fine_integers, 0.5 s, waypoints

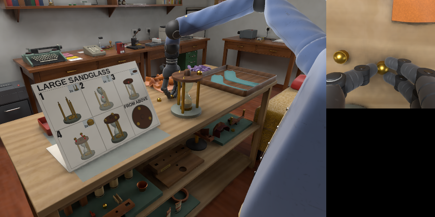R 798 -264 24, 0 0 -100, -6 -100 0, 11, tips 0 -17 176, 15 17 178, -15 16 178. Base. Camera 24 578 493, 63 -64 -44, -71 -70 -1
79835,-26406,2379,-31376,990,61,1096,0,-1715,17584,1517,1682,17803,-1517,1582,17772,0,0,0

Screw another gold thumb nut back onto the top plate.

77282,-24457,22011,-30414,-7899,31,0,0,-573,17075,1517,698,17402,-1517,674,17406,-1,9,3
